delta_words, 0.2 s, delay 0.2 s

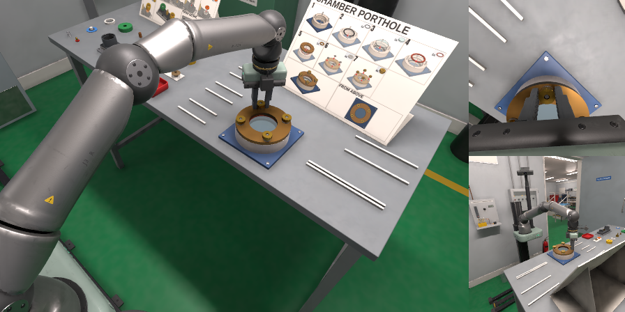R 88 551 672, 0 100 0, 99 0 14, 25. Base. Camera 621, 2 76 65, 100 -2 0

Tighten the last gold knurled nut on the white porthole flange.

R right 0 cw 1 open 15 B500500500
